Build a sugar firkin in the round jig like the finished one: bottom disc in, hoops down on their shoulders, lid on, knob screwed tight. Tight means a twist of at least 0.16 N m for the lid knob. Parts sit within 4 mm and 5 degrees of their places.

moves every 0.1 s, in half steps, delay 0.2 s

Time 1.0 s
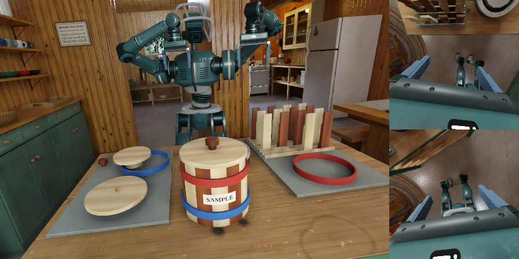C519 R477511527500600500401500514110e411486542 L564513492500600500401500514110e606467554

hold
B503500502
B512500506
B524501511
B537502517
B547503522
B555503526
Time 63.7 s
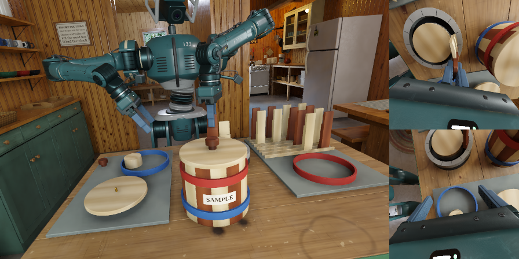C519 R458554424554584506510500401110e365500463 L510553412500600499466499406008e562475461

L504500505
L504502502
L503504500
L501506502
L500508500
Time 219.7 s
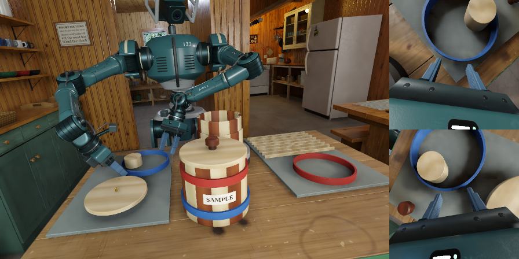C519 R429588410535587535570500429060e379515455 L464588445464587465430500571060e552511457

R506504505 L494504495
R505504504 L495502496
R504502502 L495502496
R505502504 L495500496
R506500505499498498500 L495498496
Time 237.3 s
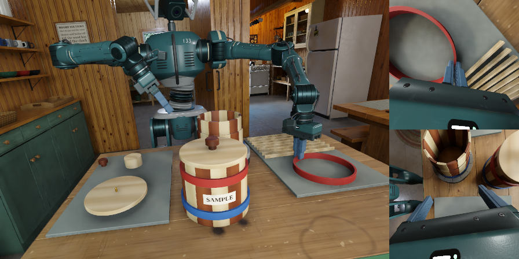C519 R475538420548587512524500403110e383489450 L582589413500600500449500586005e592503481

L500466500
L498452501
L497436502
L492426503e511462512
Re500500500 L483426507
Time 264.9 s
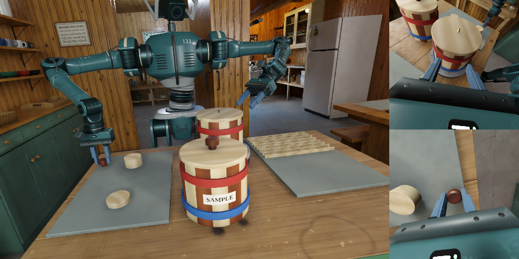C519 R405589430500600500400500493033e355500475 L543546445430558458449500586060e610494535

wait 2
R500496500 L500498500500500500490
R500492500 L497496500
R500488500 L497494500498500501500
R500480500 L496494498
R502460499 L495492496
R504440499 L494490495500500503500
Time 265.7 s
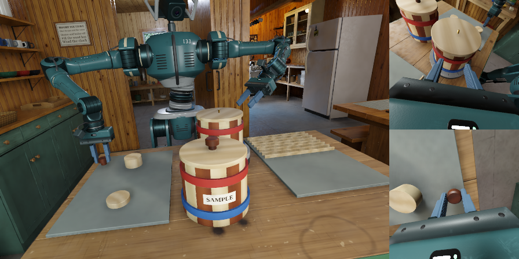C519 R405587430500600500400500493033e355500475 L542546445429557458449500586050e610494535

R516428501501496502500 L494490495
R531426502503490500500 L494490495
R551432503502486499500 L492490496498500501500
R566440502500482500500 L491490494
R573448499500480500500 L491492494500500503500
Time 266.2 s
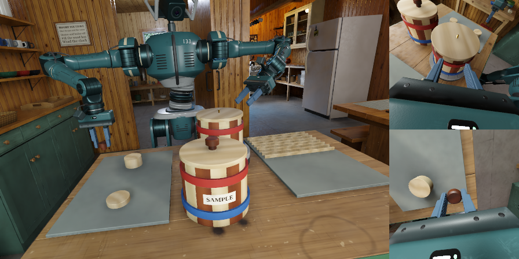C519 R409570430500600500401500489033e354495477 L541543444429556458449500586050e610494534

R575454498500480500500e539478452 L491494494500500503500
R574454501500480500500 L490496493
R577452504500480500500 L488496494498500501500
R574454501500480500500 L489498495497500502500
R575454498500480500500 L488498494
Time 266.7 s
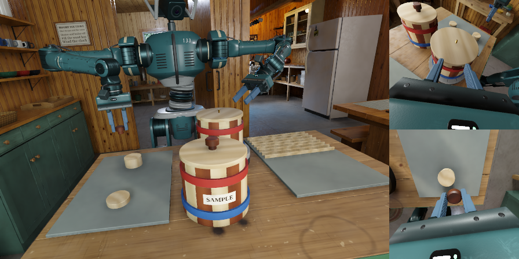C519 R429556430499600500404499471033e362490466 L538541442428554457449500586050e610494532

R573454499502480499500 L488500494500500503500
R574456501502478499500 L490500493
R576460499500478500500e562474463 L490502493
R579464500500480500500 L490502493498500501500
R582472500499480498500 L488502494
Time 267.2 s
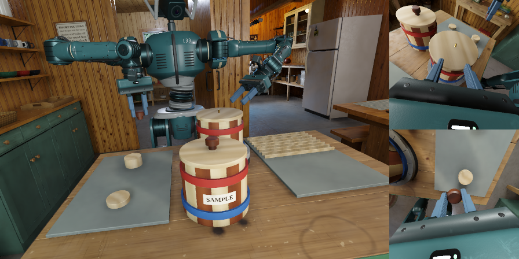C519 R449544430500600501412500453033e376485454 L535541441427552457449500586050e610494529

R582478500499480498500 L488500494500500503500
R584484501500480500500 L488500494
R589490500500480500500 L489504495498500501500
R589496500500482500500 L492508496498500501500
R589498500499482498500 L494508495
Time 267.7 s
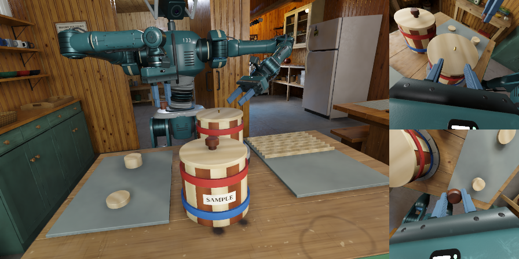C519 R471538430499600500422500437033e396481446 L532541439426551456449500586050e610494525

R588500498499482498500 L496510498
R586500497499482498500e584496496 L497510500
R586500497499482498500 L500508500
R589498497499482498500
R589498500500482500500 L500504500
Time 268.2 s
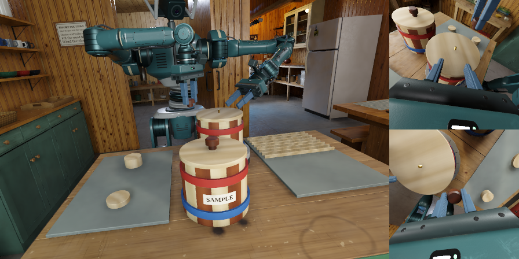C519 R495537430499600500434500425033e419481442 L531544438426550456449500586050e610494523

R584500501500484500500 L500504500
R564502500499488498500 L500504500
R542504500499490498500 L500504500
R522508499 L500504500
R512514499 L500504500
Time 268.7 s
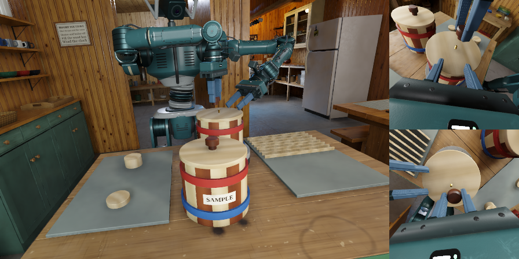C519 R516537430499600500445500416033e441482445 L531545438426550456449500586050e610495523

R503514498
R502510499
L500504500500500500500
hold
hold
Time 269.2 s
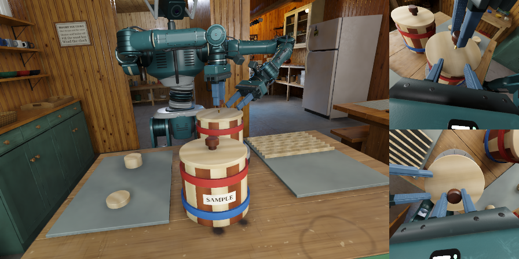C519 R518540430500600500446500416033e445484446 L531545438425550456449500586050e610495523

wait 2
R499502498
L503506500
R500504500
R500506500 L501506502
R500508500 L500508500
R500508500
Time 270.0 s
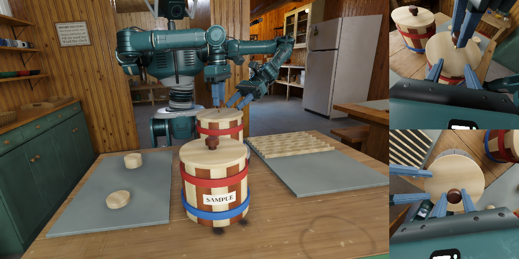C519 R518541430500600500446500416033e445484446 L531545438425549456449500586050e610495523

R500506500
R502506499
R500506497 L500510500
R499508498
hold
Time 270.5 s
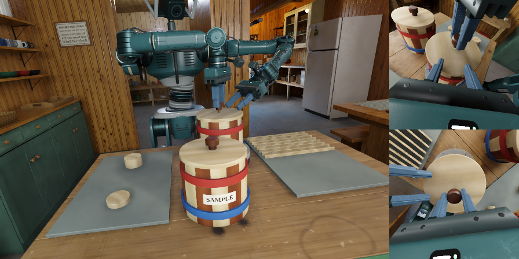C519 R518542430500600500446500416033e445485446 L531545438425549456449500586050e610495523

hold
R502502499
hold
hold
hold
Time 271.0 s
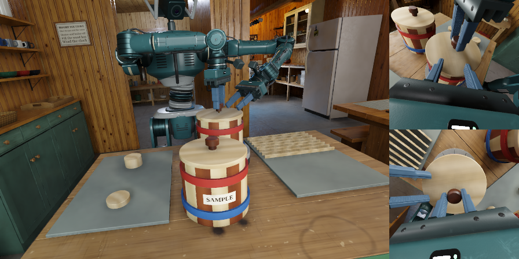C519 R518543430500600500446500416033e445485446 L530545438425549455449500586050e610495523

hold
R499502498
R499504498
R500506500
R500504500
R499506498
hold
R500508497
hold
L503510500
hold
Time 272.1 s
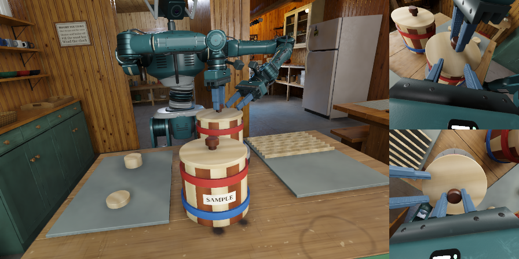C519 R518544430500600500446500416033e445486446 L530545438425549455449500586050e610495523

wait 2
R499508498500506500500
R499508498500516500500
R499508498500526500500
R500508497501534502500
R500508497501538502500
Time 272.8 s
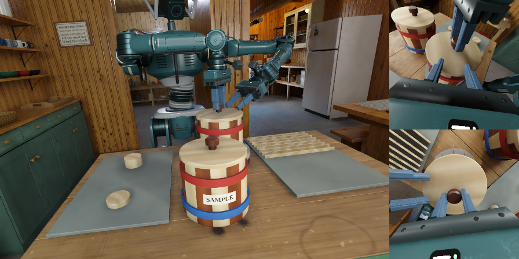C519 R518544430500600500440500420033e444486446 L531545438425549455449500586050e610495523

R500508500500540500500
R500508500500540500500
R500508500500540500500
R500508500500542500500
R500508497501542502500
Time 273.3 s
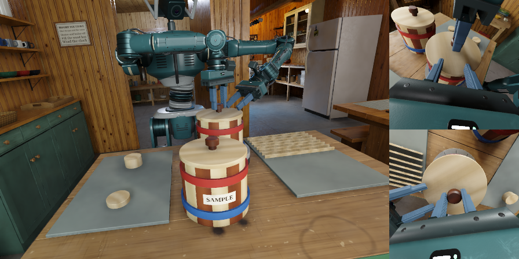C519 R517544430500600500416500445033e444485446 L531545438425549455449500586050e610495523

R502508499501540502500
R500506500500540500500
R500506500500540500500
R500508500500540500500
R500508500500540500500
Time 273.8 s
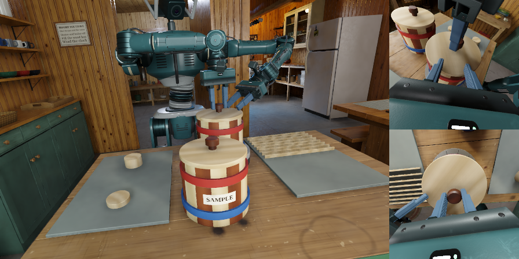C519 R517544430500600500402500483033e444485446 L531545438425549455449500586050e610495523

R500508500500540500500
R500508500500540500500
R500508500500540500500
R500508500500540500500
R500506500500542500500
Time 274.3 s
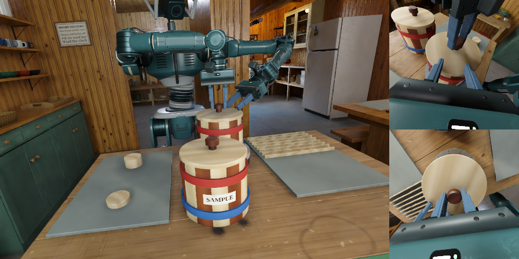C519 R517544430500600500402500519033e444484446 L531545438425549455449500586050e610495523

R500508500502542499500
R500508500502540499500
R500508500501540502500
R500508500501540502500
R500508500500540500500e501494502
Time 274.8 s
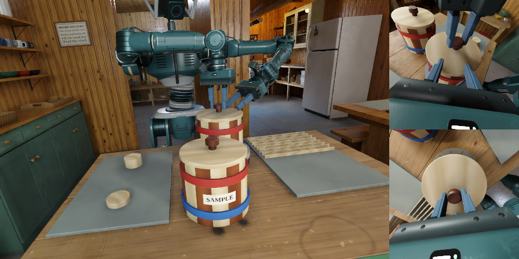C519 R517544430500600500413500550033e444484446 L531545438425549455449500586050e610495523

R500508500500540500500 Le500500497
R500508500500540500500
R500508500500540500500
R501508502501540502500
R501508502501540502500
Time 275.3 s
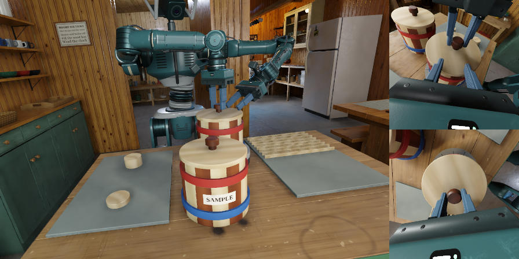C519 R517544430500600500437500577033e444482446 L531545438425549455449500586050e610495523

R500508500500542500500
R500508500500542500500
R500508500500540500500
R500508500500540500500
R500508500500540500500
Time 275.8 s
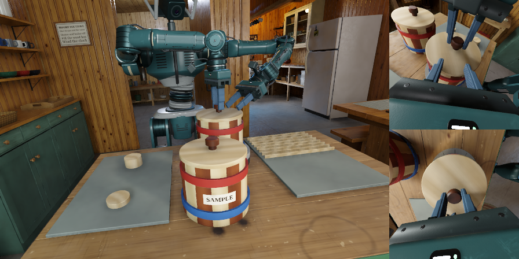C519 R517544430500600500469500595033e444481446 L531545438425549455449500586050e610495523

R503508500500540500500
R503508500500540500500
R501508502500540500500
R503508500500540500500
R503508500502540499500
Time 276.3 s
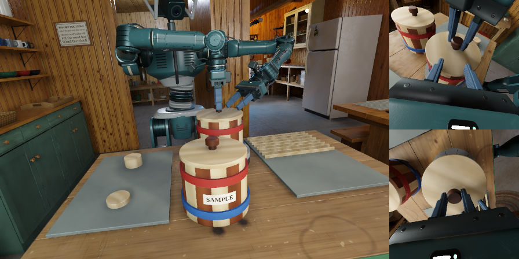C519 R517544431500600500508500600033e444480447 L530545438425549455449500586050e610495523

R503508500500540500500
R502508499500538500500
R502508499500530500500
R502508499500522500500
R502508499500512500500
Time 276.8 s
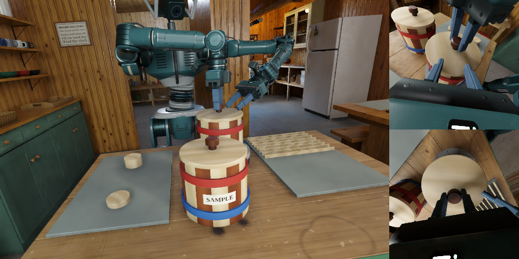C519 R517544431500600500541500591033e444480447 L531545438425549455449500586050e610495523

hold
hold
R502508499501508502500
R502508499500516500500
R502508499500526500500
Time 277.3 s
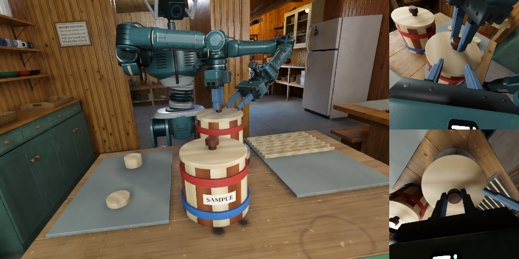C519 R517544431500600500547500588033e445480447 L530545438425549455449500586050e610495523

R502508499500532500500
R503508500500536500500
R503508500502538499500
R503508500502538499500
R503508500500538500500
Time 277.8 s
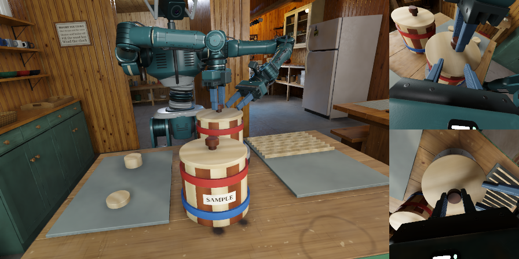C519 R517544431500600500568500574033e445479447 L530545438425549455449500586050e610495523

R503508500500538500500
R502508499500540500500
R502508499501540502500
R502508499501538502500
R503508500500538500500
